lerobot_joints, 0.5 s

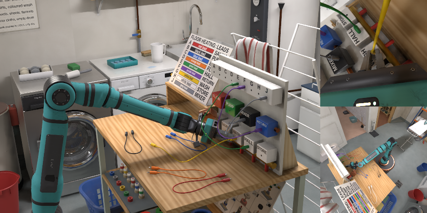R joints 17 8 110 -107 30 48, 814 -336 84, 67 -69 -28, 6 42 -90, 12. Camera -379 -1627 932, 50 78 -37, 83 -56 -4
{"j1.pos": 16.7, "j2.pos": 7.5, "j3.pos": 110.2, "j4.pos": -107.4, "j5.pos": 29.6, "j6.pos": 48.4, "grip.pos": 11}

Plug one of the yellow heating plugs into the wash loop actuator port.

{"j1.pos": 16.8, "j2.pos": 7.4, "j3.pos": 110.4, "j4.pos": -109.5, "j5.pos": 29.3, "j6.pos": 50.4, "grip.pos": 27}
